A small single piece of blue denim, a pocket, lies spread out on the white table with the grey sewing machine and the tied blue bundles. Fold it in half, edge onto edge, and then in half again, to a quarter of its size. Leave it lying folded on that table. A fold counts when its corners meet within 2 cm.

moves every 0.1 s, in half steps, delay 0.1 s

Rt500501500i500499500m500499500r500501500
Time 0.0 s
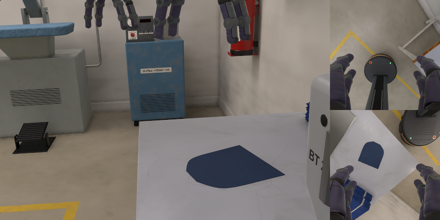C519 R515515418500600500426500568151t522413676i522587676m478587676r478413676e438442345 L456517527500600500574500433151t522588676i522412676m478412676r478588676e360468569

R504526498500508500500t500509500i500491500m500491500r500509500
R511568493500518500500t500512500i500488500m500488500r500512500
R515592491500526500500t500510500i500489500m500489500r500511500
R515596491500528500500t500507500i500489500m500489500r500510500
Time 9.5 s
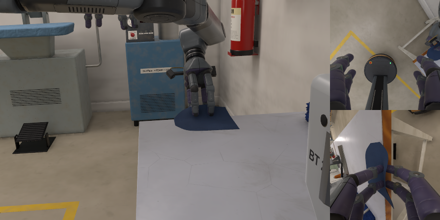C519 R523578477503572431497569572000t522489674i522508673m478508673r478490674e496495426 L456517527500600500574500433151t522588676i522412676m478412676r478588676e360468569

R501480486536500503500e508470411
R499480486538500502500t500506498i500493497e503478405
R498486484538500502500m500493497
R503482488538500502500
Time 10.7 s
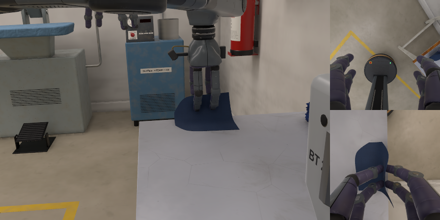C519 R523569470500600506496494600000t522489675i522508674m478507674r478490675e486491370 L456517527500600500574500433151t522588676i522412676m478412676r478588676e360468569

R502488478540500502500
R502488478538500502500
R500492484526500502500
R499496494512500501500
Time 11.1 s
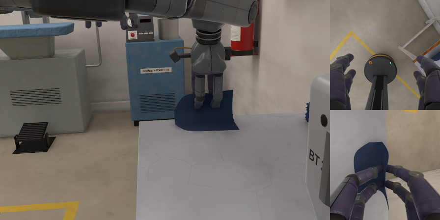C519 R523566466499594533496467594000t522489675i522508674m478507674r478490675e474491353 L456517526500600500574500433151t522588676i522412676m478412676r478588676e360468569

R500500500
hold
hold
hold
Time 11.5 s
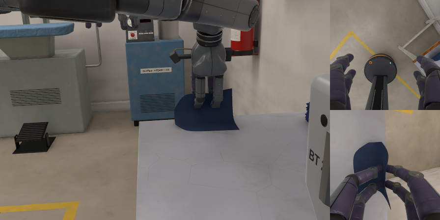C519 R523566466499593536496464593000t522489675i522508674m478507674r478490675e471491351 L456517527500600500574500433151t522588676i522412676m478412676r478588676e360468569

hold
R498500500
hold
hold
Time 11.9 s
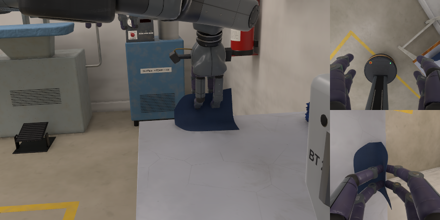C519 R523566466499593536496464593000t522489675i522508674m478507674r478490675e471491351 L456517527500600500574500433151t522588676i522412676m478412676r478588676e360468569

hold
hold
R500500500
hold
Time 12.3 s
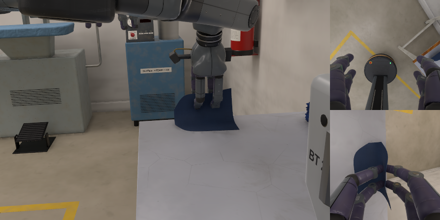C519 R523566466499593536496464593000t522489675i522508674m478507674r478490675e471491351 L456517527500600500574500433151t522588676i522412676m478412676r478588676e360468569

hold
hold
hold
hold
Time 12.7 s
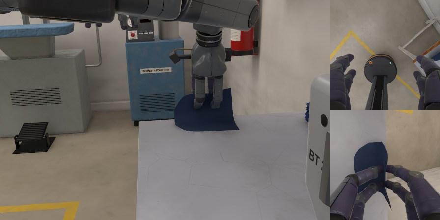C519 R523566466499593536496464593000t522489675i522508674m478507674r478490675e471491351 L456517527500600500574500433151t522588676i522412676m478412676r478588676e360468569

hold
hold
hold
hold
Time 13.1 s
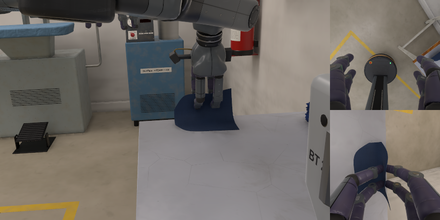C519 R523566466499593536496464593000t522489675i522508674m478507674r478490675e471491351 L456517527500600500574500433151t522588676i522412676m478412676r478588676e360468569

hold
hold
hold
hold
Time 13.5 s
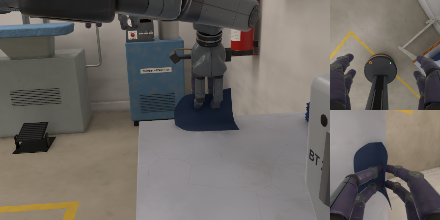C519 R523566466499593536496464593000t522489675i522508674m478507674r478490675e471491351 L456517527500600500574500433151t522588676i522412676m478412676r478588676e360468569

hold
hold
hold
hold
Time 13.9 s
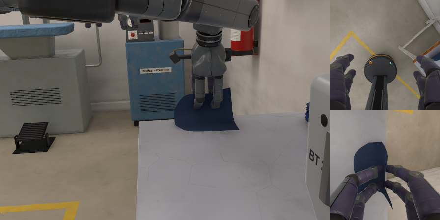C519 R523566466499593536496464593000t522489675i522508674m478507674r478490675e471491351 L456517527500600500574500433151t522588676i522412676m478412676r478588676e360468569

hold
hold
hold
hold
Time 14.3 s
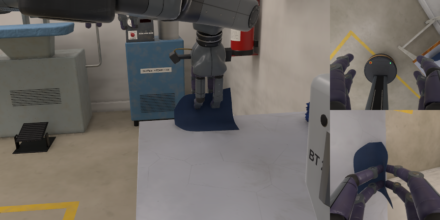C519 R523566466499593536496464593000t522489675i522508674m478507674r478490675e471491351 L456517527500600500574500433151t522588676i522412676m478412676r478588676e360468569

hold
hold
hold
hold
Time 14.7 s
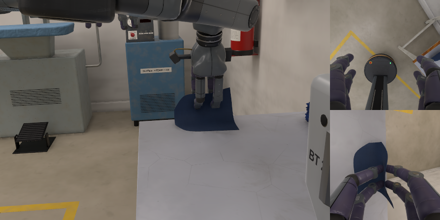C519 R523566466499593536496464593000t522489675i522508674m478507674r478490675e471491351 L456517527500600500574500433151t522588676i522412676m478412676r478588676e360468569

hold
hold
hold
hold
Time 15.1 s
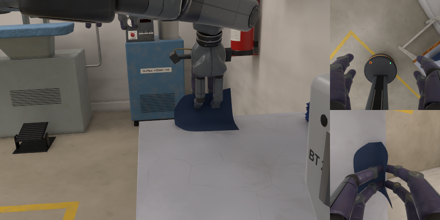C519 R523566466499593536496464593000t522489675i522508674m478507674r478490675e471491351 L456517527500600500574500433151t522588676i522412676m478412676r478588676e360468569

hold
R499502472516502500500t500510496i500488495m500488494r500513494
R501506444530502501500t500519491i500475487m500475486r500526486
R498508440536504503500t500528483i500462475m500463475r500539474
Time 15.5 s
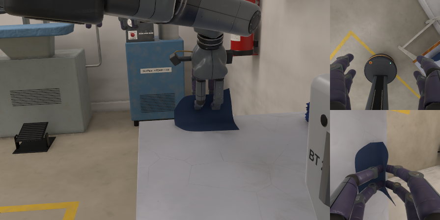C519 R523567462499590543497457590000t522490675i522508674m478507674r478490675e468491348 L456518527500600500574500433151t522588676i522412676m478412676r478588676e360468569

R500510456534504501500t500529483m500463475
R502520474524506500500i500462475
R499528488512506501500
R497528492506506499500
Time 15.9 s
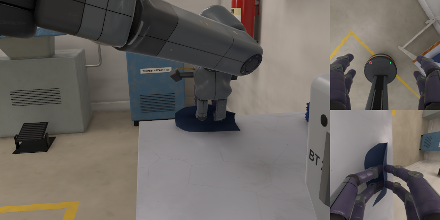C519 R523570454500579561501439579000t522490675i522507674m478505673r478492674e454492337 L456517527500600500574500433151t522588676i522412676m478412676r478588676e360468569

R497524492502506500500m500464477r500537476
R497512494488504501500t500521489i500471484m500473485r500529484
R498502496472502501500t500506497i500492496m500494497r500509496
R500496498464500501500t500493501i500509502m500511502r500492502
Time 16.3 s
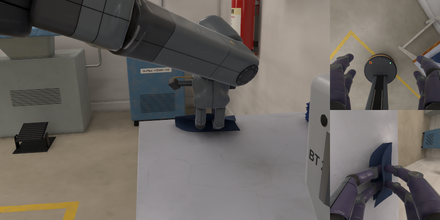C519 R523573453502582557503443582000t522490675i522507674m478506673r478491674e454491338 L456517526500600500574500433151t522588676i522412676m478412676r478588676e360468569

R502496496462500502500i500510502m500511502r500492502
R501496492462500502500t500484501i500520502m500519502r500482502
R501496488462500502500t500495501i500507501m500507501r500493501
R501498486460500502500t500491500i500510500m500510500r500490500
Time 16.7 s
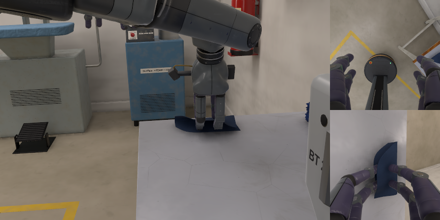C519 R523573450501595533504467594024t522478676i522521676m478521676r478479676e462489343 L456517527500600500574500433151t522588676i522412676m478412676r478588676e360468569

R501498486460500502500t500497500i500504500m500504500r500496500
R501500490460500502500t500488500i500512500m500512500r500488500
R499502494462500502500t500484500i500516500m500516500r500484500
R500508500472500501500
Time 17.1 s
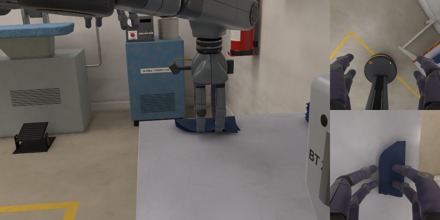C519 R523574447500600502504498600049t522465676i522534676m478534676r478466676e474490353 L456517527500600500574500433151t522588676i522412676m478412676r478588676e360468569

R500510502482500500500
R500506502490500499500
R500502500
hold
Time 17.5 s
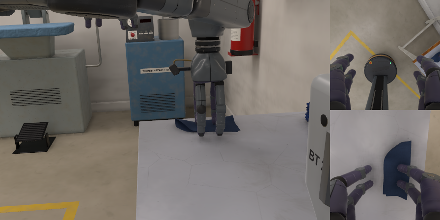C519 R523575447500600493504507600063t522458676i522540676m478541676r478459676e477491357 L456517527500600500574500433151t522588676i522412676m478412676r478588676e360468569

hold
R500478500i500502501
R500458500500498500500t500498500i500505501m500504501r500497500
R500464500500486502500i500503500
R498484500500472502500m500502500
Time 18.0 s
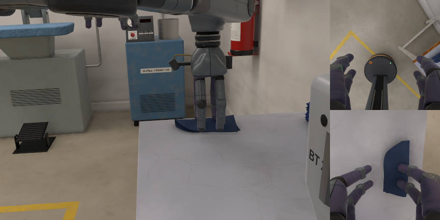C519 R523571447500600493503507600066t522458676i522543676m478542676r478458676e477490357 L456517527500600500574500433151t522588676i522412676m478412676r478588676e360468569

R498494500500464502500r500499500
R498496500502464502500
R496496502502464502500
R494494503502464502500
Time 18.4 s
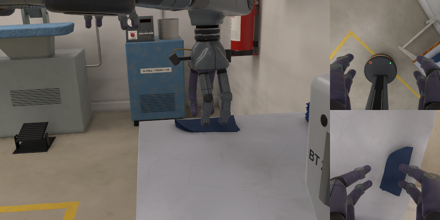C519 R523568447500600495476505597068t522457676i522544676m478544676r478456676e476490356 L456517527500600500574500433151t522588676i522412676m478412676r478588676e360468569

R494494503502466502500
R494496503500466502500
R494498503500464504500
R492498503502464504500
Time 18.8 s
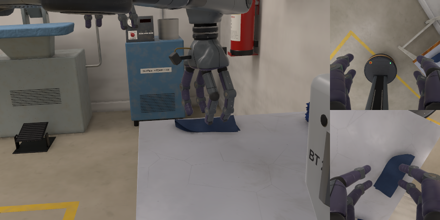C519 R522567447500600495454504588068t522456676i522544676m478544676r478456676e476490355 L456517527500600500574500433151t522588676i522412676m478412676r478588676e360468569

R490496503502466502500
R490496503502466502500
R490498505502464502500
R488498505502464502500
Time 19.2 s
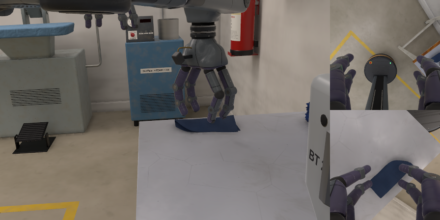C519 R520567448499600497431502573068t522456676i522544676m478544676r478456676e475489355 L456517527500600500574500433151t522588676i522412676m478412676r478588676e360468569

R488498505502466502500
R488498505502466502500
R487498507500464502500
R485498507500464502500
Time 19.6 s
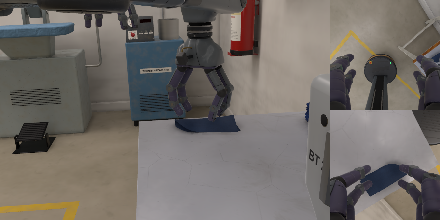C519 R517566449498600498414500552068t522456676i522544676m478544676r478456676e475489354 L456517527500600500574500433151t522588676i522412676m478412676r478588676e360468569

R485498507502466502500
R484498505502466504500
R485498507502464504500
R483500508502464502500
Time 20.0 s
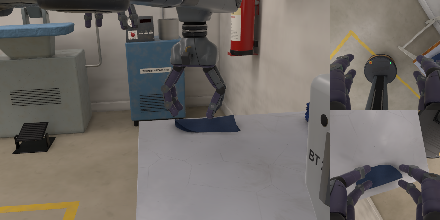C519 R514566451497600499404498527068t522456676i522544676m478544676r478456676e475489354 L456517527500600500574500433151t522588676i522412676m478412676r478588676e360468569

R483500508502466502500
R481500510502466502500
R481500510502464502500
R483500508500466502500
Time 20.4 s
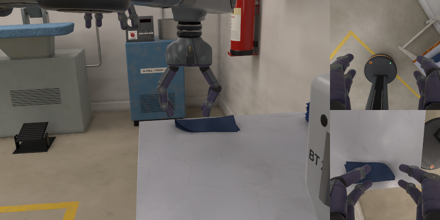C519 R510566453496600499400496496068t522456676i522544676m478544676r478456676e475489355 L456517527500600500574500433151t522588676i522412676m478412676r478588676e360468569

R488498505500480502500
hold
R500500500
hold
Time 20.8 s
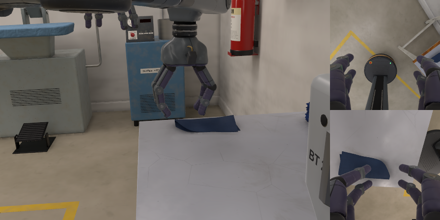C519 R508566454495600499402495484068t522456676i522544676m478544676r478456676e475489355 L456517527500600500574500433151t522588676i522412676m478412676r478588676e360468569

hold
hold
hold
R500498502
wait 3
R500512500500506500500
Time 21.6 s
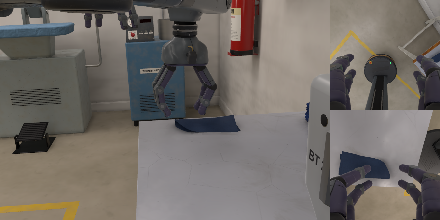C519 R508566454495600499401495484068t522456676i522544676m478544676r478456676e475489355 L456517527500600500574500433151t522588676i522412676m478412676r478588676e360468569

R500524500500510500500
R500528500500512500500
R498526500500512500500
R498522500
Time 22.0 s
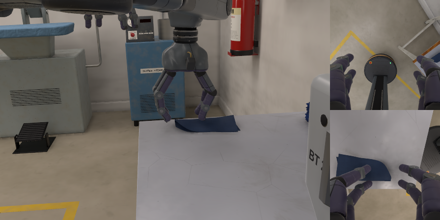C519 R508570454495600499401495490068t522456676i522544676m478544676r478456676e476490356 L456517527500600500574500433151t522588676i522412676m478412676r478588676e360468569

R500520500
R500518500
R500516500
R500508500
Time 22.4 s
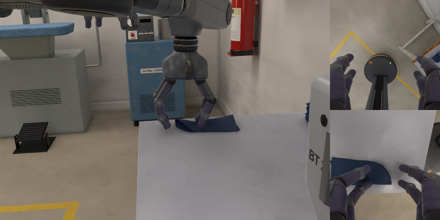C519 R508575454495600499400495493068t522456676i522544676m478544676r478456676e476490356 L456517527500600500574500433151t522588676i522412676m478412676r478588676e360468569

hold
hold
Rt501499500
hold
R500504502500508500500
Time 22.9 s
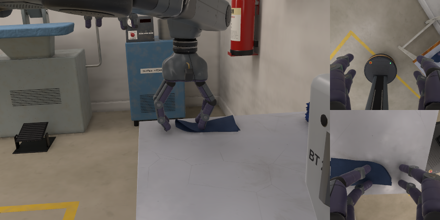C519 R508575454495600500400495493068t522457676i522544676m478544676r478456676e476490356 L456517527500600500574500433151t522588676i522412676m478412676r478588676e360468569

R499504508500522500500t500499500
R499504512500534502500
R501504514500538502500
R503504514500538502500r500498500
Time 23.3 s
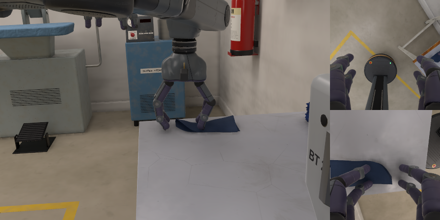C519 R508575456496600501401496511070t522455676i522544676m478544676r478457676e477490357 L456517527500600500574500433151t522588676i522412676m478412676r478588676e360468569

R503504514500540502500
R503504514500540502500t500501500
R505504514500538502500r500498500
R505504512500538502500r500498501
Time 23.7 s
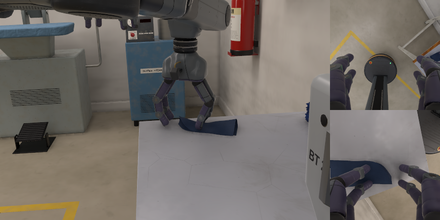C519 R509575459496600502407495536070t522455676i522544676m478544676r478457676e478491359 L456517527500600500574500433151t522588676i522412676m478412676r478588676e360468569

R507504511500538502500
R507504511500538500500t500502501
R509504511500540500500r500497501
R509504511500540502500
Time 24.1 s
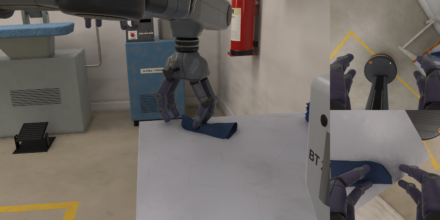C519 R510575462497600503421496561070t522455676i522544676m478544676r478457676e480492360 L456517527500600500574500433151t522588676i522412676m478412676r478588676e360468569

R511504509502538502500r500497500
R511504507502538502500t500501499
R511504507502538502500
R513504507502538500500
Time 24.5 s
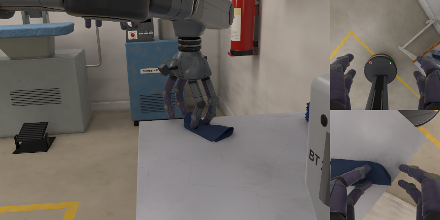C519 R512575464497600504442496581069t522456676i522544676m478544676r478455676e481492362 L456517527500600500574500433151t522588676i522412676m478412676r478588676e360468569

R513504507500540500500
R513504505500540502500t499501500
R515504505502538502500
R514504503502538500500
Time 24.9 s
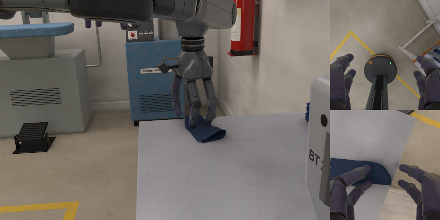C519 R516575465499600504471495596069t522456676i522544676m478544676r478456676e482493364 L456517527500600500574500433151t522588676i522412676m478412676r478588676e360468569

R514504501500538500500
R510504499500532500500
Rt501500501
Rr500498501
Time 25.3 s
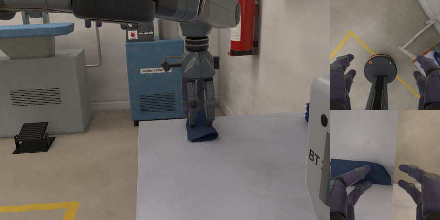C519 R518575466500600504495496600068t521457676i522544676m478544676r478456676e482493364 L456517527500600500574500433151t522588676i522412676m478412676r478588676e360468569

R500504500502502502500
hold
hold
Rt500500499
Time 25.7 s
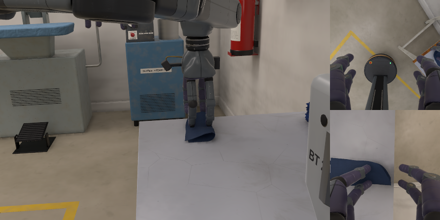C519 R518575466500600505496495600069t522456676i522544676m478544676r478455676e482493364 L456517527500600500574500433151t522588676i522412676m478412676r478588676e360468569

R500498498
R500484498r500500501
R500474500500504500500r500501500
R502476500500514500500
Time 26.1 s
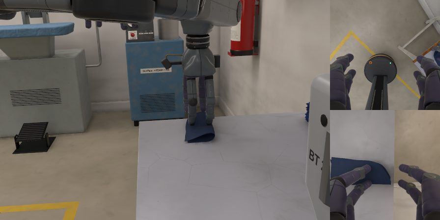C519 R518572466500600505497495600069t522456676i522544676m478544676r478455677e482493364 L456517527500600500574500433151t522588676i522412676m478412676r478588676e360468569

R504486500500520500500
R510492499500524500500
R512496501500520500500
R506498499500510500500
